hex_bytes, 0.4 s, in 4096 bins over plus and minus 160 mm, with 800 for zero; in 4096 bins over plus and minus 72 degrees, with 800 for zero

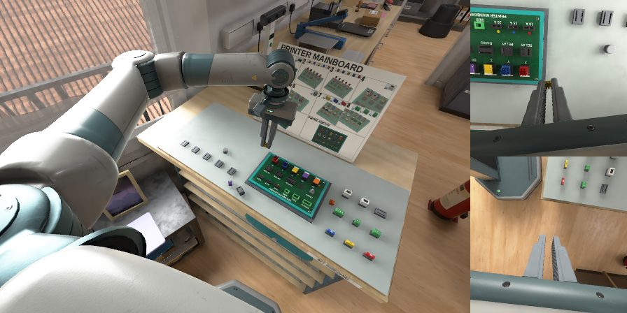R 432 337 31, 0 100 0, 58 0 81, 13. L 105 505 469, 0 100 0, -91 0 41, 11. Base. Camera 1425, 0 78 63, 100 0 0

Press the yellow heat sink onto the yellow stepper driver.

7FB802802800800800E609333EB8498037F98DBFFF800800800
